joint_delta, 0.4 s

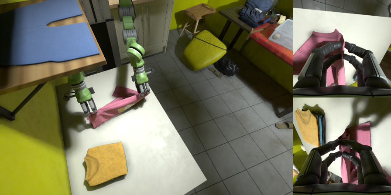R joints 3 1 46 70 146 110 -39, 635 -215 123, 46 1 -89, -89 -2 -46, 1, tips 18 -11 145, 18 6 143, -18 7 143, -18 -8 144. L joints -13 6 41 69 137 114 -25, 625 94 109, 39 1 -92, 92 2 39, 0, tips 18 9 144, 18 -7 143, -18 -8 143, -18 8 143. Torso joints 689. Base. Camera 1058 -99 792, -49 24 -84, 41 91 2

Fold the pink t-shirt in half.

R500508509506484532484499t500526484i500468479m500467477r500535475 L500508507507482533480499t500475486i500534478m500533479r500466478 T485
